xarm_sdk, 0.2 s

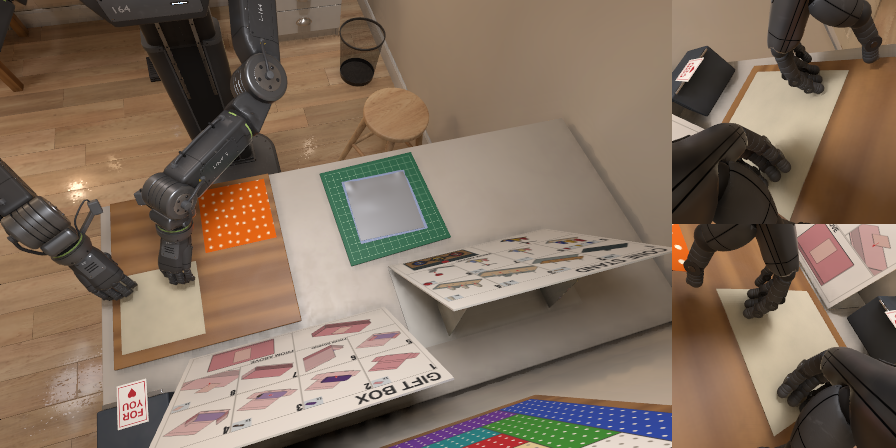R 609 -193 876, -15 -8 -99, 86 49 -17, 45, tips 13 11 104, 17 68 105, 3 69 105, -10 68 102, -23 70 92. L 609 -65 876, -14 9 -99, -85 49 17, 46, tips 13 -10 105, 18 -70 105, 4 -69 105, -11 -69 102, -23 -70 92. Base. Camera 911 150 1633, -37 16 -91, 26 96 6
right.set_servo_cartesian([609.1, -193.1, 875.5, -170.4, -0.1, 119.5])
right.set_gripper_position(477)
right.move_thumb(12.5, 10.5, 104.1)
right.move_index(17.4, 68.1, 104.8)
right.move_middle(3.4, 68.5, 104.9)
right.move_ring(-10.4, 68.2, 102.0)
right.move_little(-23.3, 70.3, 91.6)
left.set_servo_cartesian([608.7, -64.6, 876.4, 170.2, 0.5, -120.2])
left.set_gripper_position(489)
left.move_thumb(12.7, -10.5, 104.6)
left.move_index(17.6, -69.6, 105.4)
left.move_middle(3.9, -69.3, 105.2)
left.move_ring(-10.8, -68.6, 102.3)
left.move_little(-23.5, -70.3, 91.9)
base.move(0.0, 0.0, 0.0)

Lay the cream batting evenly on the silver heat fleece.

right.set_servo_cartesian([590.1, -193.5, 874.6, -170.0, -0.2, 119.6])
right.move_thumb(12.6, 10.6, 104.2)
right.move_index(17.4, 68.0, 105.9)
right.move_middle(3.4, 68.2, 104.7)
right.move_ring(-10.3, 68.4, 102.0)
left.set_servo_cartesian([590.7, -64.5, 874.5, 169.9, 0.3, -120.3])
left.set_gripper_position(484)
left.move_thumb(13.1, -10.3, 104.6)
left.move_index(18.4, -68.9, 105.5)
left.move_middle(4.1, -69.6, 105.3)
left.move_ring(-10.9, -68.8, 102.4)
left.move_little(-23.4, -70.4, 91.9)
base.move(0.0, 0.1, 0.0)
